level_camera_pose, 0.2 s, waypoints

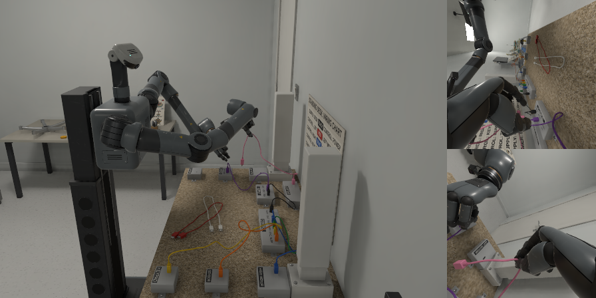R 129 516 1667, 48 87 14, -4 -14 99, 0, tips 16 42 124, 24 49 125, 6 45 63, -14 43 57. L 13 646 1690, 70 67 -25, 16 19 97, 13, tips 17 -25 124, 25 -67 125, 6 -44 75, -13 -40 67. Base. Camera 808, 0 34 94, 100 0 0
R532629667548587514496486599000t500500500i500500500m500500500r500500500 L503661673570567475516519597013t500500500i500500500m500500500r500500500 B500500500

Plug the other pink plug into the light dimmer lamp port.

Rt503520492i498480491 L508662668570567476515519597013m500500499
